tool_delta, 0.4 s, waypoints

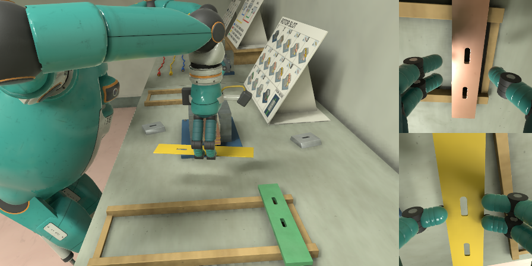R 3 310 564, 0 100 0, -17 0 -99, 32, tips 0 -26 130, 12 23 130, -12 23 130. L 23 338 1183, 0 100 0, 100 0 4, 49, tips 0 33 146, 12 -32 146, -12 -33 147. Base. Camera 401, -2 43 90, 100 5 0

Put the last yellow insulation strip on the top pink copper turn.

R497459491500500555485t500503499i500498499m500497498 L500500500500500500501t500500500i500500500m500500500 B500500500
